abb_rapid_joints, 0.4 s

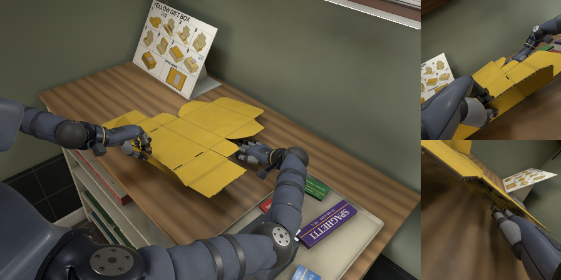R joints 65 38 -62 49 115 -60 -70, 684 -250 856, 12 23 -97, 45 85 26, 28, tips 56 104 74, 27 143 97, 4 151 105, -18 145 97, -40 123 85. L joints 79 42 -87 132 26 -62 86, 483 7 980, 25 -36 -90, -88 31 -37, 0, tips 15 -39 124, 21 -51 125, 4 -50 124, -13 -49 121, -28 -48 109. Torso joints 654. Base. Camera -72 -450 1653, 69 31 -66, 44 -90 3
T_ROB_R: MoveAbsJ [64.6,37.8,-61.8,49.5,115.5,-60.3,-69.8], vmax, fine, tool0;
T_ROB_R: g_MoveTo 28.4;
T_ROB_R: Set_thumb [55.6,103.7,74.3];
T_ROB_R: Set_index [26.9,143.1,97.3];
T_ROB_R: Set_middle [4.2,151.0,105.2];
T_ROB_R: Set_ring [-17.5,145.0,97.2];
T_ROB_R: Set_little [-40.0,123.0,84.9];
T_ROB_L: MoveAbsJ [78.6,42.3,-87.0,131.6,25.9,-62.1,85.5], vmax, fine, tool0;
T_ROB_L: g_MoveTo 0.0;
T_ROB_L: Set_thumb [15.5,-38.7,123.6];
T_ROB_L: Set_index [21.4,-50.7,125.5];
T_ROB_L: Set_middle [3.9,-50.4,124.4];
T_ROB_L: Set_ring [-12.6,-49.4,121.3];
T_ROB_L: Set_little [-27.6,-48.2,109.3];
Set_torso [654.0];
Set_base [0.0,0.0,0.0];

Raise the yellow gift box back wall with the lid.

T_ROB_R: MoveAbsJ [65.8,33.5,-62.5,46.0,115.1,-58.9,-69.9], vmax, fine, tool0;
T_ROB_R: g_MoveTo 28.6;
T_ROB_R: Set_thumb [56.5,103.1,74.6];
T_ROB_R: Set_index [26.9,143.2,97.1];
T_ROB_R: Set_middle [4.2,153.5,101.5];
T_ROB_R: Set_ring [-18.0,144.4,97.6];
T_ROB_R: Set_little [-40.2,122.5,84.7];
T_ROB_L: MoveAbsJ [78.5,42.4,-86.9,131.6,25.8,-61.9,85.7], vmax, fine, tool0;
T_ROB_L: Set_thumb [18.4,-72.8,105.6];
T_ROB_L: Set_index [18.5,-30.0,114.6];
T_ROB_L: Set_middle [4.4,-44.3,121.4];
T_ROB_L: Set_ring [-12.0,-46.2,120.0];
T_ROB_L: Set_little [-27.6,-47.4,109.0];
Set_base [0.1,0.0,0.0];
